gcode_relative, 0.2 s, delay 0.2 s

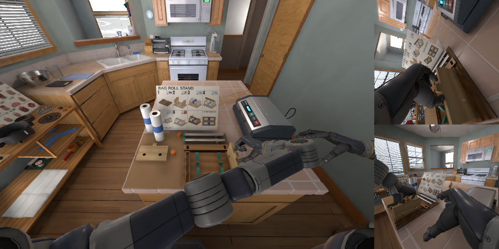R 429 -500 1123, -2 77 -64, 84 36 41, 96, tips 15 -12 123, 20 103 125, 4 106 125, -13 106 122, -29 104 102. L 452 -236 1057, 3 49 -87, -100 -6 -7, 25, tips 15 -19 124, 15 -75 125, 6 -44 74, -10 -40 66, -21 -39 59. Base. Head 0 41. Camera 117 -4 1534, 75 0 -66, 0 -100 0

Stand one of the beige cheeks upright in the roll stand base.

T2 G91 G1 X-0.1 Y0.1 Z16.0 A0.0 B0.0 C0.0 S26.3
